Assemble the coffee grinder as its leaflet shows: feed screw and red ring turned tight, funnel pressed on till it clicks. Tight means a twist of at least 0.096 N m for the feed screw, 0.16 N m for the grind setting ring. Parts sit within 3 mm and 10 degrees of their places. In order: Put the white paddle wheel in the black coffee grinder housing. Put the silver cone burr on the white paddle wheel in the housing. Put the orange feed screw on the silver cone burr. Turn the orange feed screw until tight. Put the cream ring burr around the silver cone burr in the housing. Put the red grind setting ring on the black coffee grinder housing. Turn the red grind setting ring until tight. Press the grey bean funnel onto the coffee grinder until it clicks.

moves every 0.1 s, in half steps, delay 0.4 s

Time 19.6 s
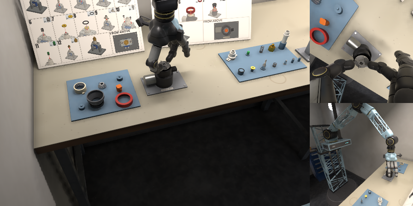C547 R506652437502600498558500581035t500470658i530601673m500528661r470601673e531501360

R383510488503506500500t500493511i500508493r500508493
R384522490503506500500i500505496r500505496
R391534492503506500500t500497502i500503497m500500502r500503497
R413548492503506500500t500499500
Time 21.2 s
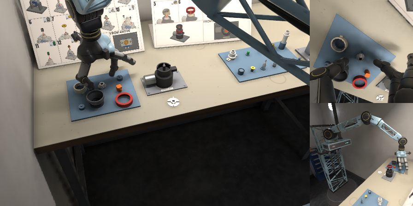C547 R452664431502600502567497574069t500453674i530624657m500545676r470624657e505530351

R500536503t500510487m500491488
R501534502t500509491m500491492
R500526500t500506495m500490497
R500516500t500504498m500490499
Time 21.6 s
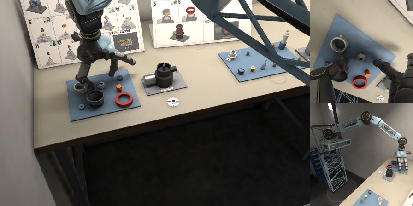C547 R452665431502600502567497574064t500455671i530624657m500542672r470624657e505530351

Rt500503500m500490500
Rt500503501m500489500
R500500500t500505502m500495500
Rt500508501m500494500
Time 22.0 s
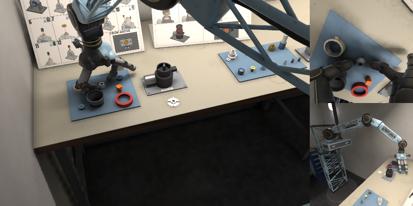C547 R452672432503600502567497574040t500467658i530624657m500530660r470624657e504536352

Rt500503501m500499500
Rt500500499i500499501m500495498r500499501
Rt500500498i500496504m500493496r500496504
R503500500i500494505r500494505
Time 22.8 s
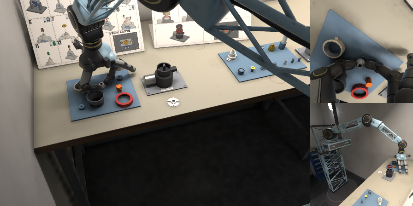C547 R452672432502600502567497574023t500472657i530623658m500518660r470623658e504536352

R565426508500442500500t500506498i500492505m500492497r500492505
R592432514499430498500t500507497i500492505m500491496r500492505
R612444516499426498500t500507497i500492505r500492505
R619456515499424498500i500492504r500492504
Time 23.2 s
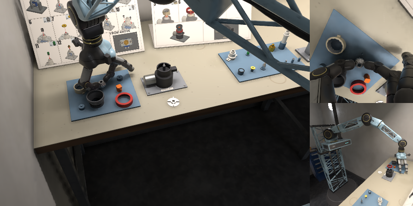C547 R453668432502600503562497579022t500471658i530614665m500516660r470614665e505531352

R625470515497424500500i500492504r500492504
R623478516497426500500i500493504r500493504
R612488516499434498500
R594494512499444498500
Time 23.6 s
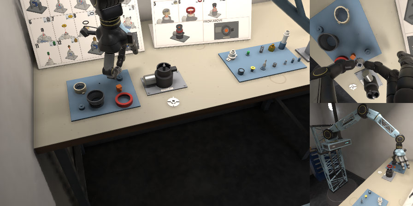C547 R470654434501600504518496598021t500472658i530605671m500517661r470605671e518511356

R566504507499460498500
R545508507500474500500
R521506503499488498500
hold
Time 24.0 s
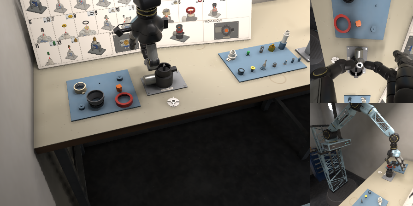C547 R495649438499600504465496594021t500472658i530597676m500517661r470597676e539499363

R499500498
R502500499500500500500
hold
R500500500
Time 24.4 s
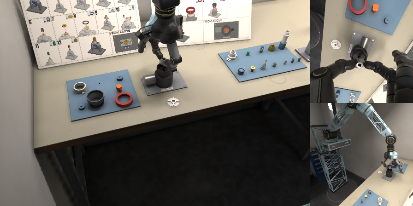C547 R506650439498600503446496584021t500472658i530595676m500517661r470595676e547497367

hold
hold
hold
hold
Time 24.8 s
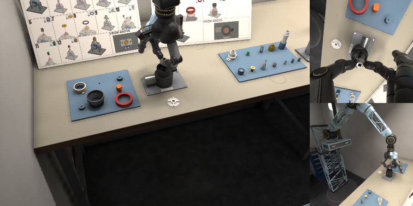C547 R506650439499600503446497584021t500472658i530595676m500517661r470595676e547497367

hold
R499500498500504500500
R500504497500508500500
R500508497500508500500
R502508499500506500500
R501508502
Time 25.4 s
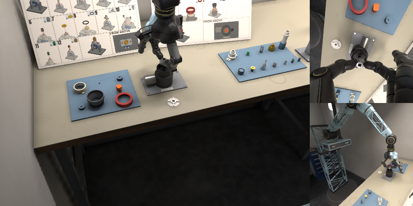C547 R506650439499600503446497584021t500472658i530595676m500517661r470595676e547497367

R500508500
R500508500
R500506500
R502506499
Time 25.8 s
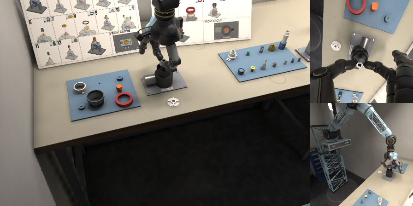C547 R506651438499600503450497587021t500472658i530595676m500517661r470595676e546498367

R502506499
R500508500
R500506500
R500506500
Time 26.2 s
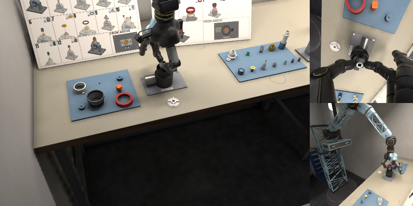C547 R506653439499600503450497587021t500472658i530595676m500517661r470595676e546499367

hold
R500504500
hold
hold
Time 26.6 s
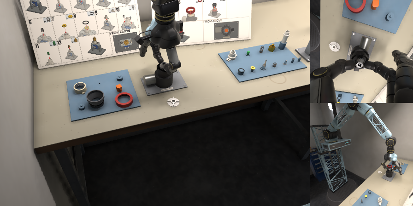C547 R506654439499600503450497587021t500472658i530595676m500517661r470595676e546500368

R500494500
R500486500
R500476500
R503468500
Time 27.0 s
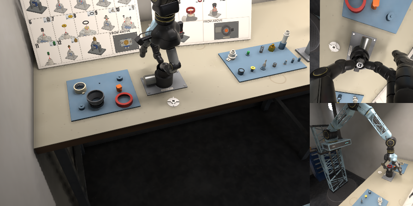C547 R506655439499600503450497587021t500472658i530595676m500517661r470595676e545500368

R512462505500508500500
R527464514498518501500
R552482524498528501500
R572502533500534503500
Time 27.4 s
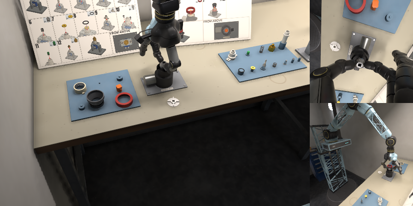C547 R506652438499600503450497587021t500472658i530595676m500517661r470595676e546498367

R582528538500540503500
R583546540500542503500
R576564538498544501500i500499500m500491497r500499500
R565574531498542501500
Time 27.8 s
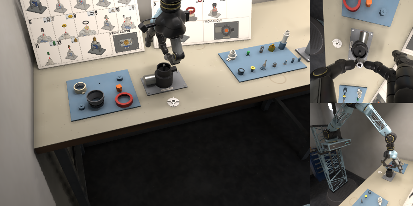C547 R511646441499600503461497592021t500472658i530595676m500517661r470595676e549494366

R548576523501538502500
R530570514501532502500
R512554505503524500500
R504536502503516500500
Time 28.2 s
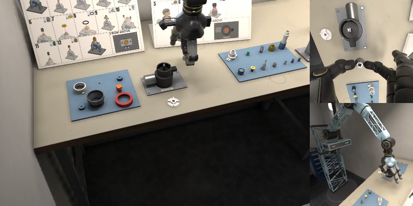C547 R528655449498600503490497599021t500473658i530595676m500517661r470595676e555500373

R502518499
hold
hold
hold
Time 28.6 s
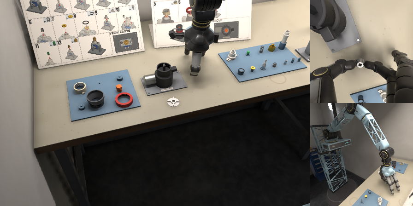C547 R536669453498600503514497599021t500473658i530594676m500517662r470594676e555511379

hold
R501504502
R501506502
R500500500500500500500
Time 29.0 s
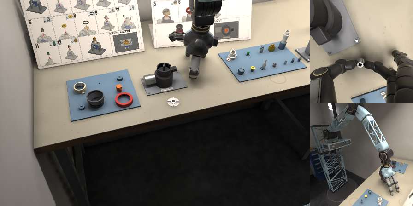C547 R536671453498600505517496598021t500473658i530595676m500517662r470595676e554512379

R502500499498500501500
Rm500490495
hold
R500500500
hold
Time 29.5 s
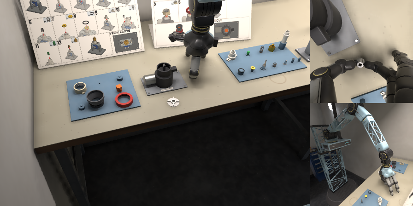C547 R536672453499600506517494598021t500473658i530594676m500517662r470595676e553512378

hold
R502502499500500500500
R500502497503500500500
R500504497506502500500
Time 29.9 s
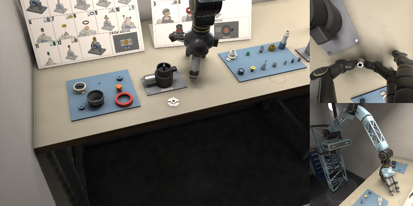C547 R536671453498600505517495598021t500473658i530594676m500517662r470595676e554512379

R500506500507502499500
R500506500
R499504498502500499500
hold
hold
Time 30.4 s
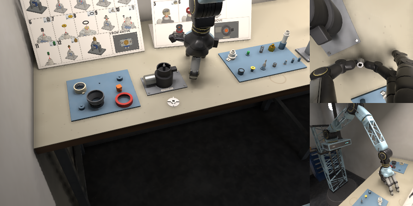C547 R536672453498600508517492598021t500473658i530594676m500517662r470595676e553511378

Rt500505497m500491495
Rt500502499m500496498
Rt500499500m500501500r500499500
R500500500r500499500
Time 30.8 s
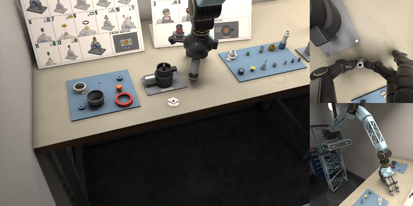C547 R536673453499599511518490598021t500473658i530594676m500517662r470595676e551511377

Rt500499500r500500501
Rt500498500m500502500r500500501
Rt500497500m500503500
Rt500494500i500507497m500507499r500504498
Rt500492501i500517491m500511499r500518489
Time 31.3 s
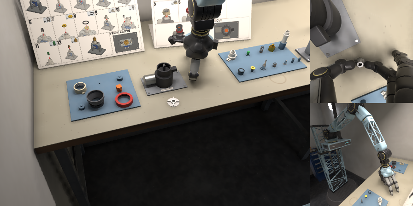C547 R536673453499599511518490598022t500472658i530594676m500518662r470595676e551511377

Rt500491504i500517491m500513499r500520488
Rt500490508i500516490m500512501r500518488
Rt500491512i500514490m500511507r500514490
Rt500485516i500510492m500510511
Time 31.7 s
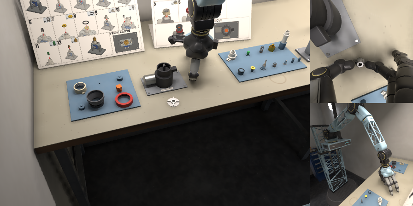C547 R536673453499599511518490598028t500470658i530596676m500521662r470596676e551511377

R500506497t500480514i500507493m500507513r500506495
Rt500478510i500504496m500509510
Rt500479506
Rt500479504
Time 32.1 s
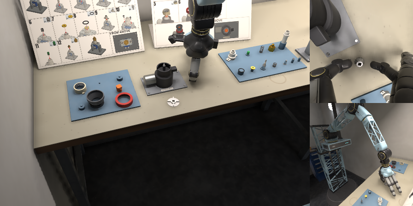C547 R536672453499599510518490598049t500463663i530617664m500536663r470619662e552511377

R499528490503500500500t500479502
R499528490t500477501
Rt500474501
Rt500473502
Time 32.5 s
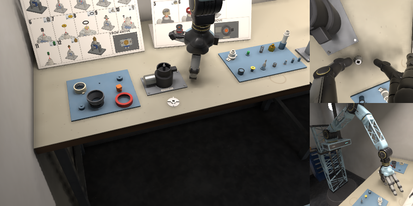C547 R536669454499600509518491598062t500463672i530624658m500548677r470624658e552509377

Rt500473502
Rt500474503
Rt500474503
Rt500475504
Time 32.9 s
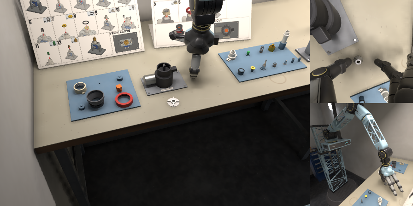C547 R536669454499600509517491598066t500460670i530624657m500549678r470624657e553510377

hold
Rt500478503
hold
Rt500483502
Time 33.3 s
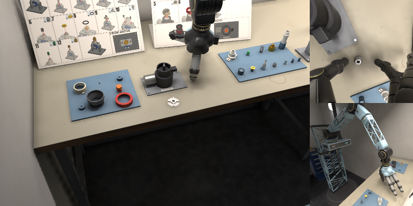C547 R536669454499600508517492598075t500451671i530624657m500549678r470624657e553510378

Rt500485502
hold
Rt500487501
Rt500488501
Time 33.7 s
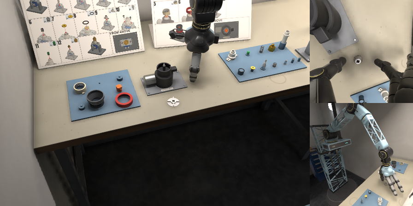C547 R536669454498600507517493598082t500443674i530624657m500549678r470624657e553510378

Rt500489501
hold
Rt500490501
hold
Rt500490501
Rt500491501
hold
Rt500492501
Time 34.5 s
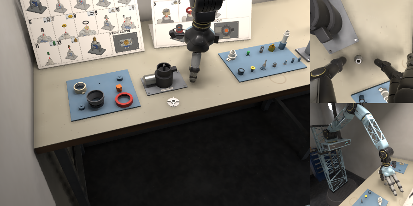C547 R536668454498600506517495598081t500444676i530624657m500549678r470624657e554510378

hold
Rt500492501
Rt500492501
Rt500493500
hold
hold
Rt500493501
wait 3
Rt500494502
R498530494
R499528496
R499526496
R499512496
R499494493
R486484470509514498500
R467476442503530497500t500498500
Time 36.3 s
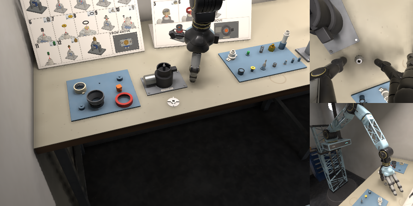C547 R536668453498600506517494598080t500445676i530624657m500549678r470624657e554510378

R452478415499542498500t500504499
R447482406496548498500t500506499
R446486402494550500500t500506499
R443488401494550500500t500505499
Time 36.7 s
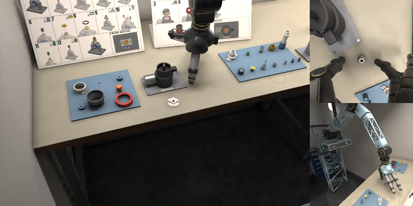C547 R534666449499600508524492597085t500440677i530624657m500549678r470624657e551507375

R450496409493546501500t500504499
R457502421493540501500t500503500
R471510444494530500500
R480516464497520500500
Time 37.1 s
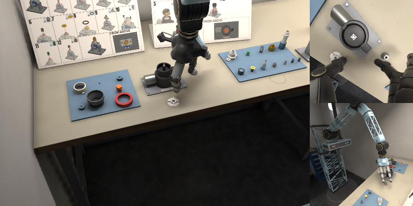C547 R523662430502600505556494583080t500446676i530624657m500549678r470624657e537499362

R490514482497510500500
hold
hold
R500514500501498502500t500501500m500499500
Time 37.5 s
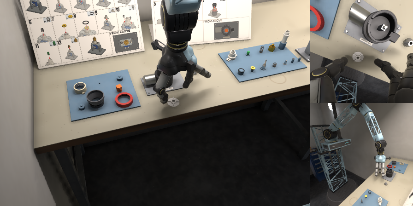C547 R515663415503600501576497565076t500449676i530624657m500549678r470624657e527496353

R500530500t500504497m500495497
R503540500503498500500t500508491m500492491
R501536502t500510486m500490487
R500526500t500508489m500496492
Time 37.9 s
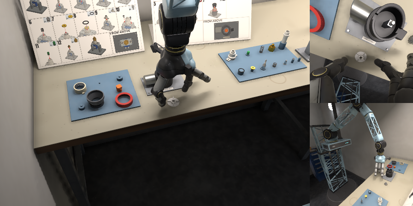C547 R515664413503600501578498563076t500449676i530624657m500549678r470624657e526497352

R503522500t500504494m500496493
R503516500m500498495
R503514500
Rt500501499
